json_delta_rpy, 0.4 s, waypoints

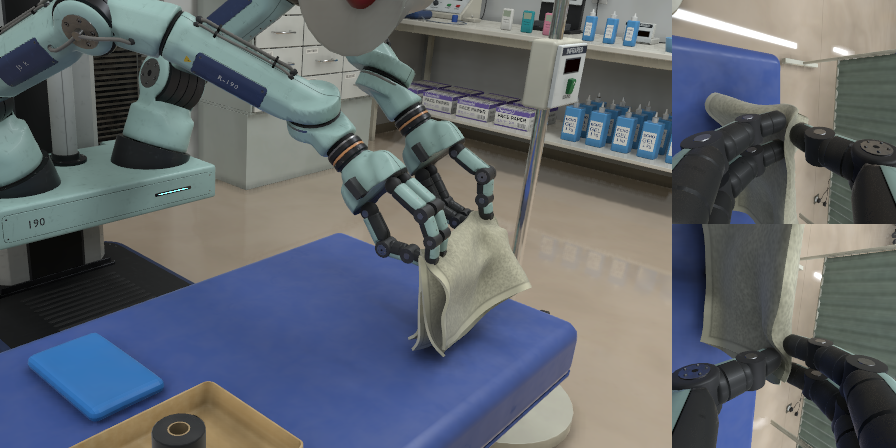R 889 82 170, 77 13 -63, 63 5 78, 0, tips 0 -14 174, 15 8 176, -15 9 178. L 864 259 181, 68 13 -72, 72 7 70, 2, tips 0 17 175, 15 -7 176, -15 -8 176. Camera 1395 -731 569, -60 71 -36, 74 66 7

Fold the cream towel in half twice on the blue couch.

{"right": {"position": {"x": -9.4, "y": -4.2, "z": -4.2}, "rotation": {"roll": -2.1, "pitch": -0.3, "yaw": -0.2}, "thumb": {"thumb_x": 0.0, "thumb_y": 22.5, "thumb_z": -11.5}, "index": {"index_x": 0.0, "index_y": -16.1, "index_z": -8.0}, "middle": {"middle_x": 0.0, "middle_y": -21.7, "middle_z": -11.0}}, "left": {"position": {"x": -9.5, "y": -4.0, "z": -14.2}, "rotation": {"roll": -2.3, "pitch": 2.0, "yaw": 0.1}, "grip": 0.00, "thumb": {"thumb_x": 0.0, "thumb_y": -22.8, "thumb_z": -11.1}, "index": {"index_x": 0.0, "index_y": 17.0, "index_z": -8.0}, "middle": {"middle_x": 0.0, "middle_y": 15.3, "middle_z": -7.3}}}
